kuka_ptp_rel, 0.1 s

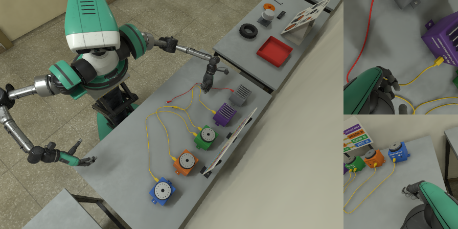R joints 94 119 -95 120 135 -57 12, 328 -352 190, -14 81 -57, 96 -4 -29, 96, tips 15 -12 123, 21 106 124, 4 106 125, -13 107 122, -28 104 102. L joints 21 58 3 80 84 -92 85, 489 420 100, 16 -90 -41, -17 -43 89, 16, tips 16 -24 106, 17 -67 107, 7 -43 74, -9 -40 66, -21 -39 60. Torso joints 258. Base. Camera 763 -295 1207, -25 36 -90, 71 70 9

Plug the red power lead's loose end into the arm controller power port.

L: PTP_REL {A1 -1.28, A2 0.54, A3 0.27, A4 2.49, A5 -0.48, A6 0.20, A7 -2.09}
L: GRIP(15.7)
L: SET_index({index_x -0.2, index_y -0.6, index_z 1.3})
L: SET_middle({middle_x 0.0, middle_y -0.5, middle_z 1.9})
L: SET_ring({ring_x -1.0, ring_y 0.5, ring_z 1.0})
L: SET_little({little_x 0.7, little_y 1.0, little_z 0.8})
